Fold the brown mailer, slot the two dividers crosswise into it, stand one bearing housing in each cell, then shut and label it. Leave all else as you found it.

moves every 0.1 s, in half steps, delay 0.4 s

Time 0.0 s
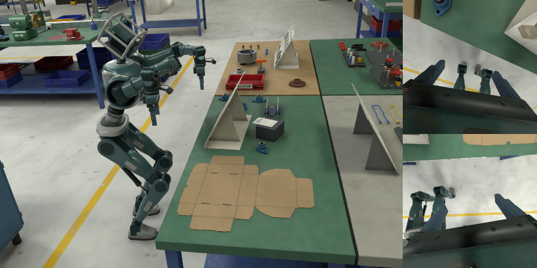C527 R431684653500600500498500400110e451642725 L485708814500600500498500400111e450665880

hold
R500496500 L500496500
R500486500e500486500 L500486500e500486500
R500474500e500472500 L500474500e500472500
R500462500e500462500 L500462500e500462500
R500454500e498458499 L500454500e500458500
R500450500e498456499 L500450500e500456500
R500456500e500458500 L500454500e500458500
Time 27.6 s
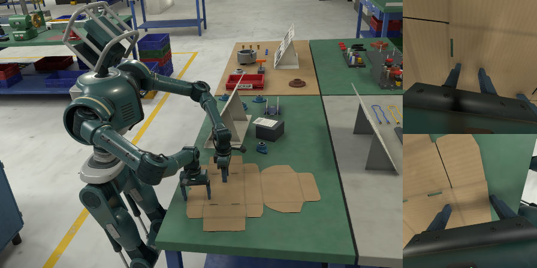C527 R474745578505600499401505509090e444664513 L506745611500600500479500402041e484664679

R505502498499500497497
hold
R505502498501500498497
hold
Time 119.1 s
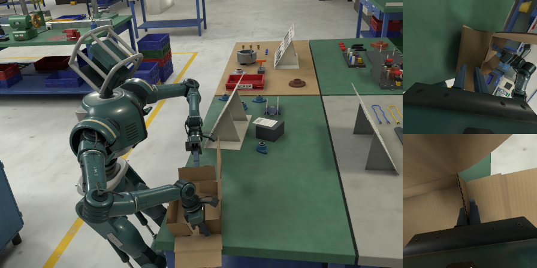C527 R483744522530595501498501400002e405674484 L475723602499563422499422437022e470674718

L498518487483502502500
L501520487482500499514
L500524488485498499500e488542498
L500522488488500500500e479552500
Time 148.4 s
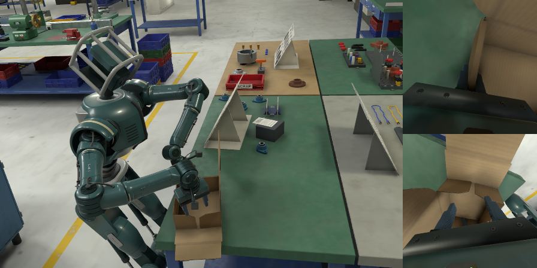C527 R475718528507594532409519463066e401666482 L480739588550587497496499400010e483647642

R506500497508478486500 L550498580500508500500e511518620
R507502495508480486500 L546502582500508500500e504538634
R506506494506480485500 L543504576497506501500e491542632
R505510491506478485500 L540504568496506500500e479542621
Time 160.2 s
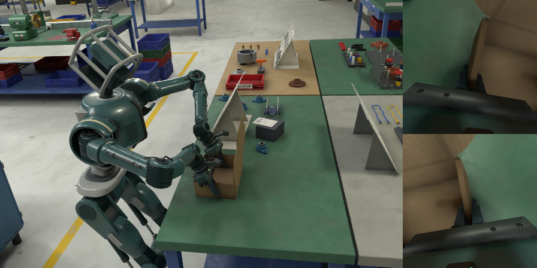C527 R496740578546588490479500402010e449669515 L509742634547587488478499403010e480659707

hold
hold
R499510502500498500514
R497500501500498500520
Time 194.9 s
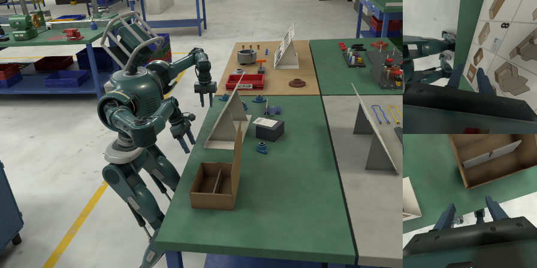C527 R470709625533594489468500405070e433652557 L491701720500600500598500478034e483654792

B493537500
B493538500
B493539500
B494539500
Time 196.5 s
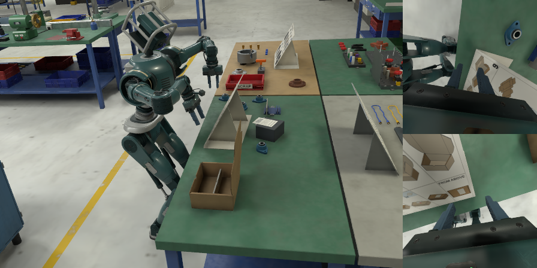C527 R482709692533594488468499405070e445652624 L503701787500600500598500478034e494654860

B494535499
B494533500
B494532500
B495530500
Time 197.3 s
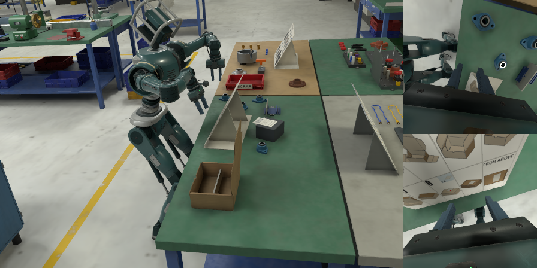C527 R487709723533594488468499405070e450652655 L509701818500600500597500478034e500654891

B496523500
B497521500
B497519500
B497517500
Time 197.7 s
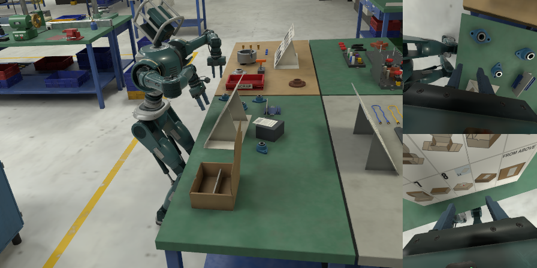C527 R489709735533594488468499405070e452652668 L511701830500600500597500478034e502654903

B497515500
B498513500
B498511500
B499508500
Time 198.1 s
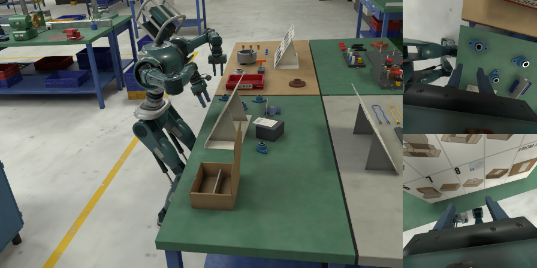C527 R491709744533594488468499405070e454652677 L513701839500600500597500478034e504654912

B499506500
B499504500
hold
hold
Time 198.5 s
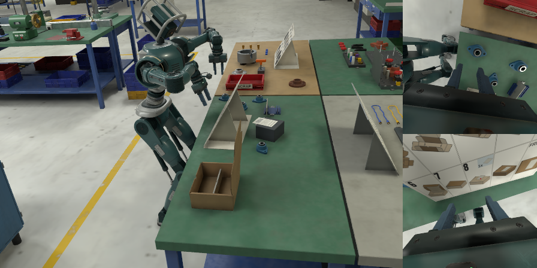C527 R492709750533594488468499405070e455652683 L514701845500600500597500478034e505654918

hold
hold
hold
L530506478500502500500
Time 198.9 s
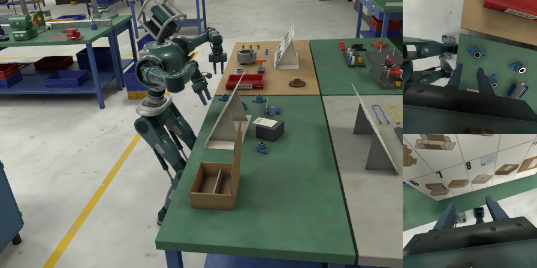C527 R492709751533594488468499405070e455652685 L514701846500600500597500478034e505654920

L564510455
L576510446500504500500
L573508446
L572508448498504499500
L573510451500504500500e539494446
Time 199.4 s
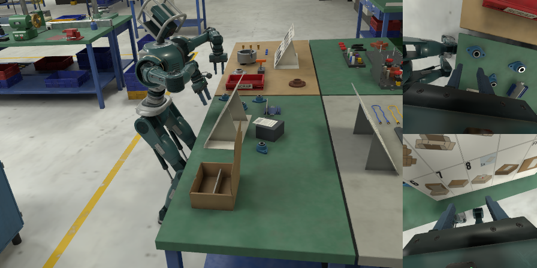C527 R492709751533594488468499405070e455652685 L516701844500600500597500477034e507654918

L573512454500504500500
L576512453
L576520448
L576526441499498497500
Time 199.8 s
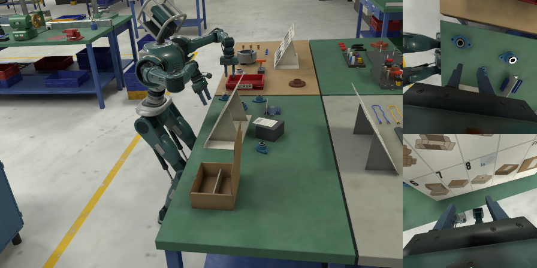C527 R492709751533594488468499405070e455652685 L532703832499600500597501474034e519654906

L574530436
L572532435499498497500
L570532436498496499500
L570530436
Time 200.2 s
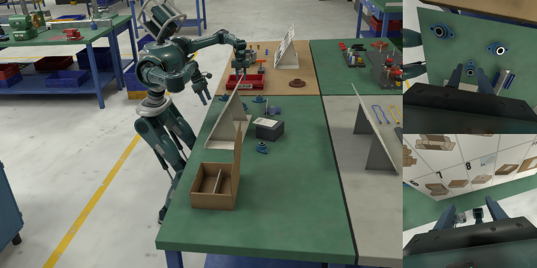C527 R492709751533594488468499405070e455652685 L549707822499600500596501473034e527654893

L562534434499498497500
L556538431499498497500
L555540432
L554538439499498497500
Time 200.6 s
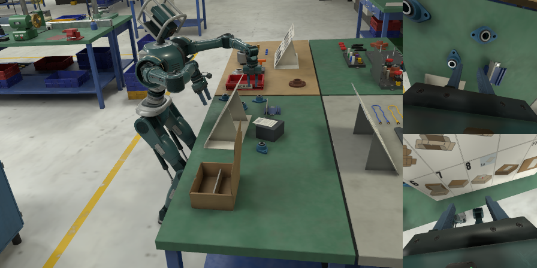C527 R492709751533594488468499405070e455652685 L565714808499600500597501475034e533657875

L532524463
L511506488
hold
hold
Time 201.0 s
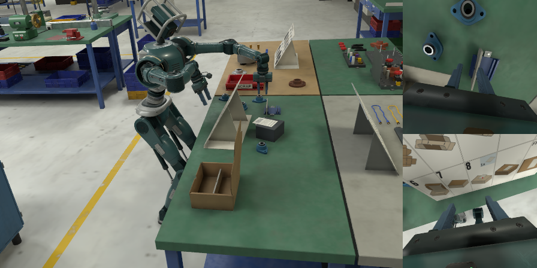C527 R492709751533594488468499405070e455652685 L578722793499600500597501476034e534662854

L503526499500498500496
L504552497500498500484
L503560499
L502550501
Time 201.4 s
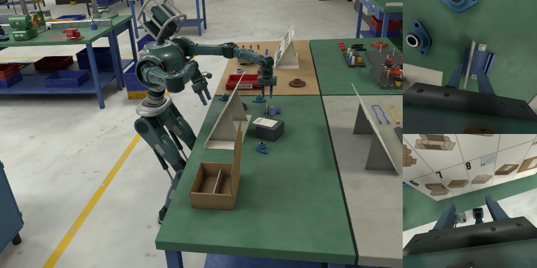C527 R492709751533594488468499405070e455652685 L582725788500600500597500477034e533664845

L502530501
hold
hold
hold
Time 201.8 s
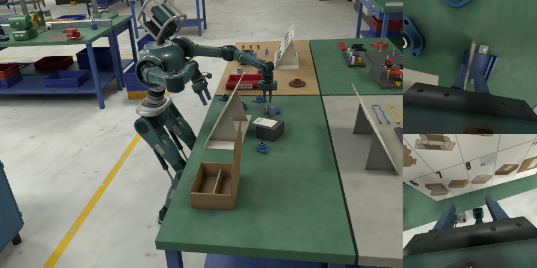C527 R492709751533594488468500405070e455653685 L582734788500600500597500478018e532668843

hold
L500500500500500500482
L499502502
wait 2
L506502501
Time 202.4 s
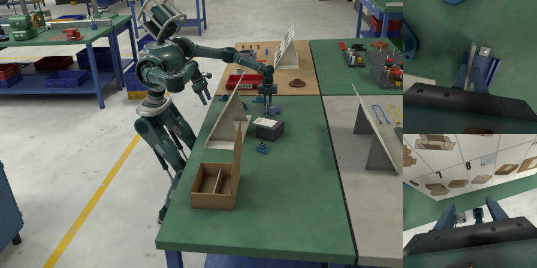C527 R492709751533594488468500405070e455653685 L583737788500600500597500477018e531670842

hold
hold
hold
R504500500502502501500 L504498502
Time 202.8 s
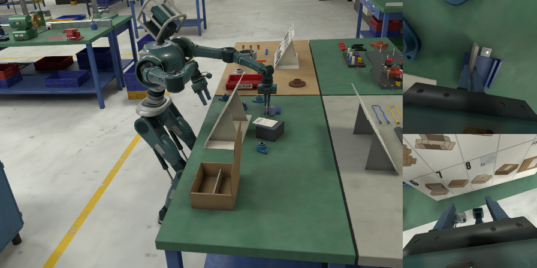C527 R492709751533594488468500405070e455653685 L582738788499600500597501478006e531670842

R506500501502504501500 L502490501
R508500507502504501500 L502462501
R510502515 L503432504
R512504525502500501500 L497420521498508499500
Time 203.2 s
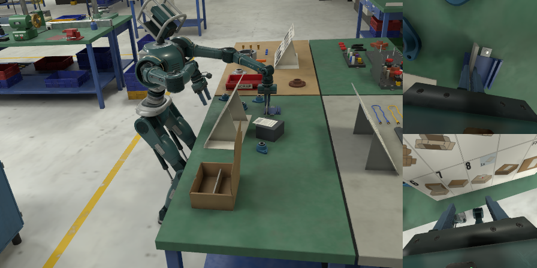C527 R492709751533594489468500405070e455653685 L582738788499600500598501478005e531670842

R514504533504498500500 L488426543500512500500
R519502545504496500500 L478446547502514501500
R519500552504496502500 L473466540501516503500
R523502558501496503500 L472476539499516502500
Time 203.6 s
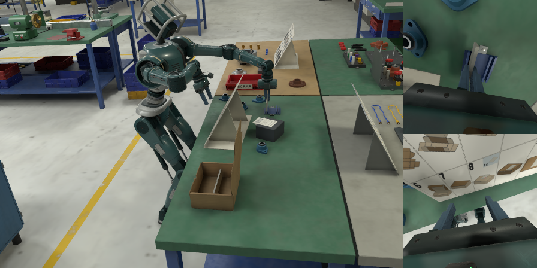C527 R494709753532594489466501406070e458653686 L582728789500600500597500477005e532666845

R525506562499494502500 L472478539500516500500e498482558
R526508565499494502500 L468482537502518501500e494482552
R528508566499494502500 L465484535501518503500
R528504570499494502500e550496566 L465484535499518502500
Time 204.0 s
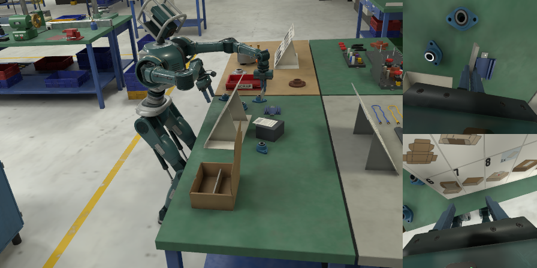C527 R498709763531595492468503405070e467653692 L577717799500600500594500466005e534660859

R528500573499494502500 L464480540500518500500
R530506569499494502500 L450480550502526501500
R536512563501494503500 L436480558502532501500
R545512559501494503500 L429476563499536502500
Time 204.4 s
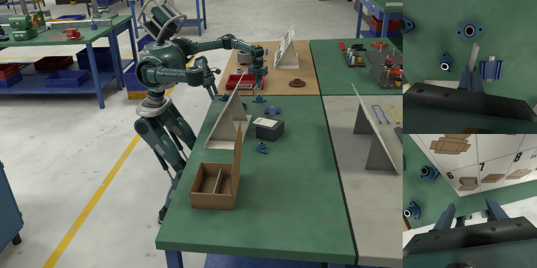C527 R504711778530595492472501404070e479654705 L570713807500600500589500454005e533657871

R550514555499494502500 L425474566499536502500
R553516545499494502500 L429476563502536501500
R557518534501494503500 L430482562502536501500
R558518523501496503500 L431488560501536503500
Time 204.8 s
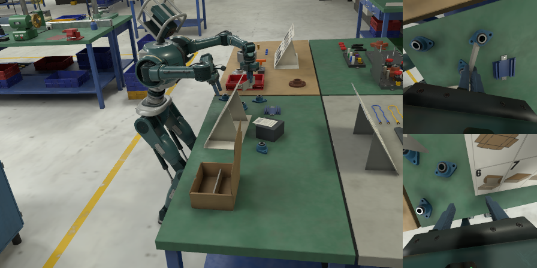C527 R512713793528596493477500403070e488654720 L558708819501600500577499436005e530654886

R557520517500496500500 L431492560501536503500
R556524510500496500500 L434496557501536503500
R556524501501496503500 L439500553500538500500
R550524496 L442502548500538500500
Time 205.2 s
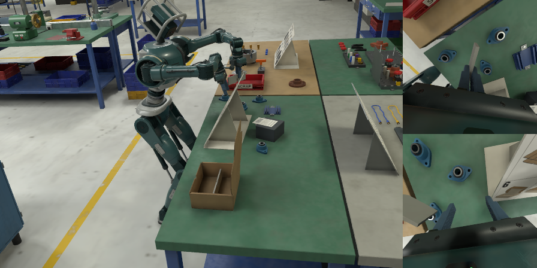C527 R524716802526596494481499402070e493656732 L542704833501600500556499417005e521653903

R542522494 L447502542502536501500
R533520493500500500500 L461500533501536503500
R526520494 L475500525501536503500
R515516497 L486500513500536500500
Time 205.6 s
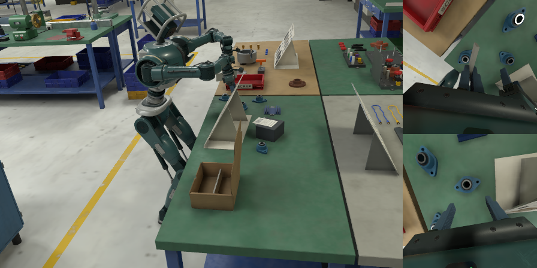C527 R536721803524597494483498401070e494659738 L528703845501600500531499405005e510655916

R508512498 L493498505500534500500
R504506497 L496498503500520500500
hold
hold
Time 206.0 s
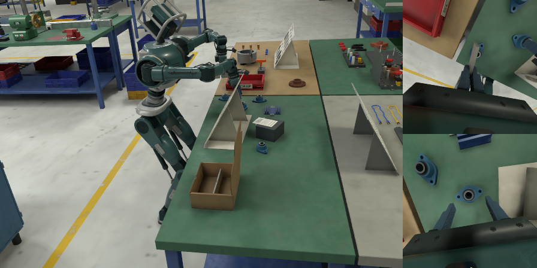C527 R543726802523597494483498401070e494662740 L520703851500600500504500400005e501656924

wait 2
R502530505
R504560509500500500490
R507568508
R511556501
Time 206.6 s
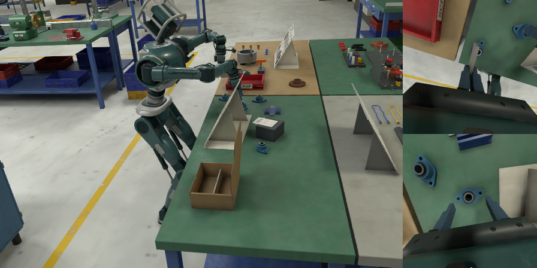C527 R543727802524597494483498401070e494663740 L519703852500600500491500400005e500656924

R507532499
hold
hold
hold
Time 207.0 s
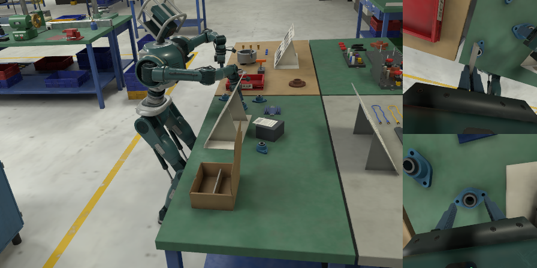C527 R544737803523597494483498401060e494669743 L519703852500600500491500400005e500656924

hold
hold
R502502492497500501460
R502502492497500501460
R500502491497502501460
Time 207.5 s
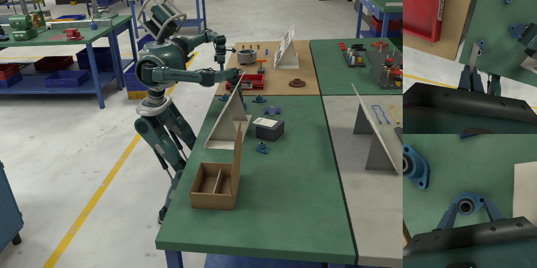C527 R545741804524597495484499401061e494671744 L519703852500600500491500400005e500656924

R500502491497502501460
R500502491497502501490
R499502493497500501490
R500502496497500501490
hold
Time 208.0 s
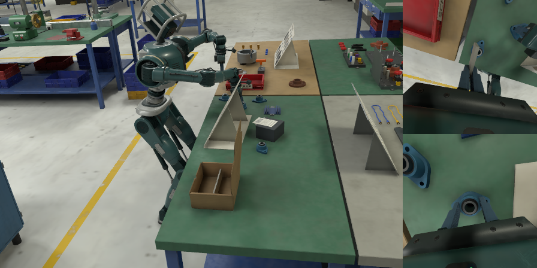C527 R545741804524597495484499401045e494671745 L519703852500600500491500400005e500656924

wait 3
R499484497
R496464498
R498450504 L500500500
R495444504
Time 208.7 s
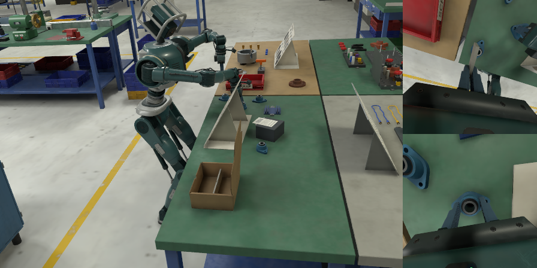C527 R546741804524597495484499401044e494671744 L519703852500600500491500400005e500656924

R476440507500502500500
R450436511500504500500
R440436513500506500500
R438438514500506500500
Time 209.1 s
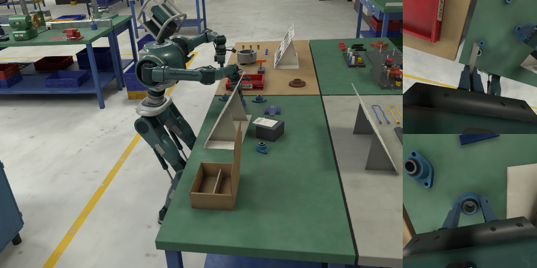C527 R545734803523597494484498401044e494668744 L519703852500600500491500400005e500656924

R429450504500506500500
R418460496500506500500e495488472
R414464489502506501500e493486471
R417470484502506501500e492484473 Le501498498
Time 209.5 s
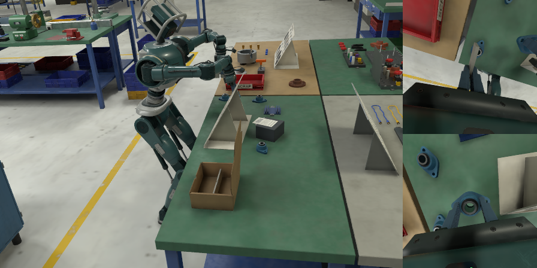C527 R535721806523597493481498402044e494660741 L519703852500600500491500400005e500656924

R434480462500506500500
R454490438499506502500
R461498426499506502500
R460496428500506500500
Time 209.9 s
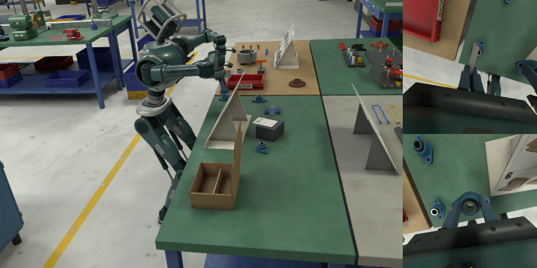C527 R517712805523597493477499403044e493655735 L519703852500600500491500400005e500657924

R461496430500504500500
R463496430499504502500
R469496419499504502500
R476494411500504500500
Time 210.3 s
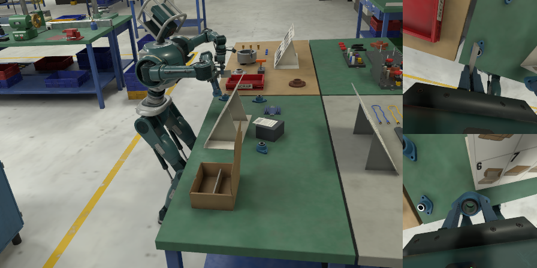C527 R506710792523597492473499404044e490654723 L519703852500600500491500400005e500656924

R479496406500504500500
R479500406500504500500
R477500410499504502500
R475498413497504501500
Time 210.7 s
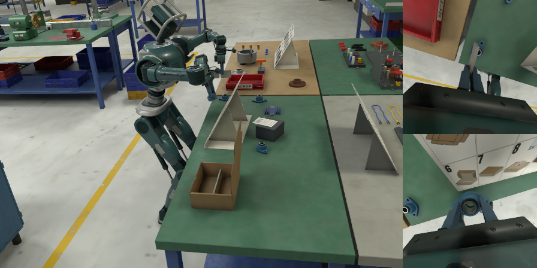C527 R499710775522597491470499405044e481653707 L519703852500600500491500400005e500656924

R476498411498504499500
R477500410500504500500
R475500409500504500500
R476498407500504500500
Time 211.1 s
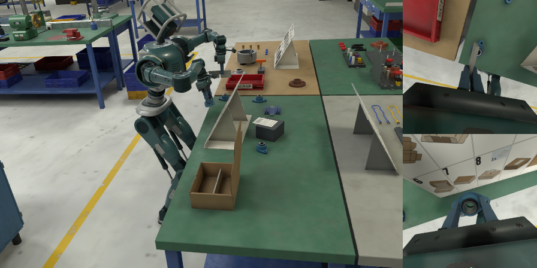C527 R494710754522597491467499406044e463654689 L519703852500600500491500400005e500656924

R476496407500504500500
R475498404497504501500
R475498404497504501500
R477498410500504500500
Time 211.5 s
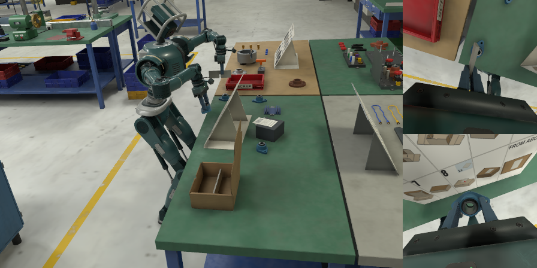C527 R489710734522597490464499407044e439656678 L519703852500600500491500400005e500656924

R484498446
R494498483
hold
hold
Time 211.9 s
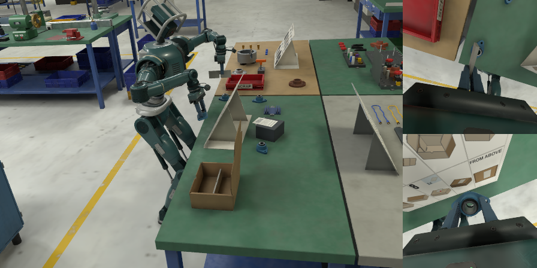C527 R483710713521597489462498408044e414658675 L519703852500600500491500400005e500656924

hold
hold
hold
R499498502
